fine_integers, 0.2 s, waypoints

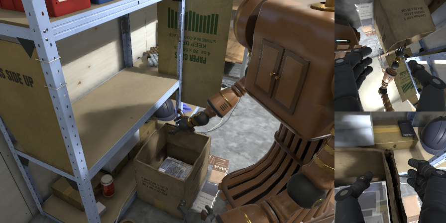R 266 -557 288, 41 -65 -64, -77 -62 13, 72, tips 0 -46 145, 23 44 147, 0 44 147, -23 44 147. L 396 21 364, -30 -84 -45, 76 -50 42, 75, tips 0 47 145, 23 -45 147, 0 -45 147, -23 -45 147. Camera 680 536 1204, -26 -78 -57, -95 32 0
26584,-55652,28840,22681,-10039,9678,7173,0,-4554,14502,2303,4391,14653,0,4389,14653,-2303,4387,14653,39632,2093,36382,20111,7798,-8694,7493,0,4731,14537,2303,-4532,14689,0,-4532,14689,-2303,-4531,14689

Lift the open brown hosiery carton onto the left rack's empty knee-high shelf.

27338,-56855,27601,22773,-9848,9482,7230,0,-4595,14503,2303,4422,14654,0,4422,14654,-2303,4421,14654,39621,2096,36357,20105,7793,-8701,7501,0,4779,14552,2303,-4567,14689,0,-4567,14689,-2303,-4567,14689
